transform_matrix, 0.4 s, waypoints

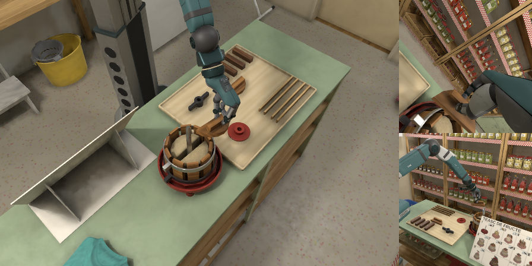R 561 -460 254, -10 -28 -95, 93 -36 1, 4, tips 16 33 124, 16 59 125, 6 44 64. Base. Camera 720 -993 992, -22 52 -83, 92 39 0
matrix: 0.349 0.932 -0.095 0.561 0.889 -0.361 -0.282 -0.460 -0.297 0.014 -0.955 0.254; gripper: 0.004; thumb: 0.016 0.033 0.124; index: 0.016 0.059 0.125; middle: 0.006 0.044 0.064
base: 0.000 0.000 0.000

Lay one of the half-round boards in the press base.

matrix: 0.331 0.935 -0.129 0.542 0.867 -0.355 -0.349 -0.530 -0.372 0.004 -0.928 0.244; gripper: 0.000; thumb: 0.016 0.040 0.122; index: 0.016 0.053 0.124
